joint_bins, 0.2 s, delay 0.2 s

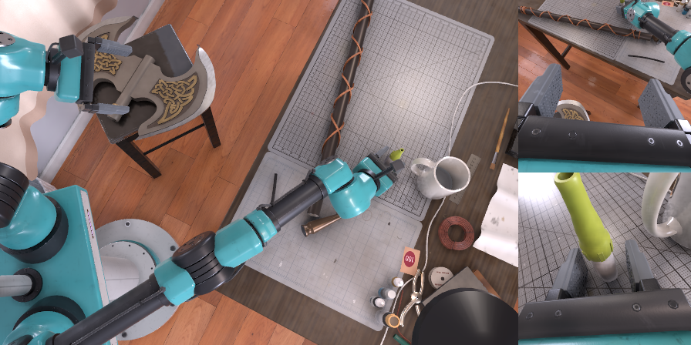R joints -15 85 21 2 13 156, 1003 32 27, 84 39 -37, 42 -91 0, 48. L joints -23 -18 133 -65 23 -142, 443 240 413, 84 -16 -51, -32 -92 -24, 94. Camera 580 -145 1081, 7 22 -97, 96 -28 0

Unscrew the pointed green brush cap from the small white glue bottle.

128 128 128 128 128 128 18 128 128 128 128 128 128 143
